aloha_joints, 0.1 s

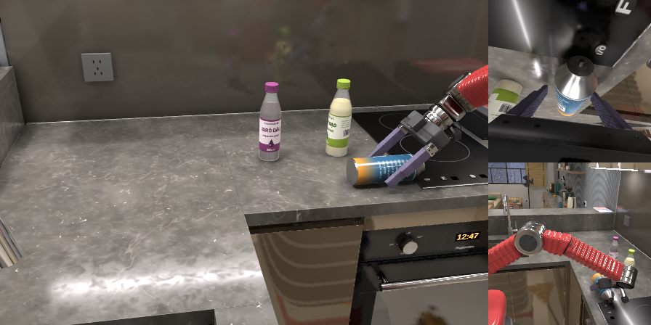R joints 15 49 68 43 82 59, 693 11 909, -2 71 -70, -100 -3 0, 110. Camera -326 540 1479, 88 -16 -45, -17 -99 1
[0.263, 0.855, 1.191, 0.756, 1.429, 1.038, 0.86]

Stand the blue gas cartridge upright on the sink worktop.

[0.258, 0.854, 1.199, 0.759, 1.420, 1.036, 0.86]
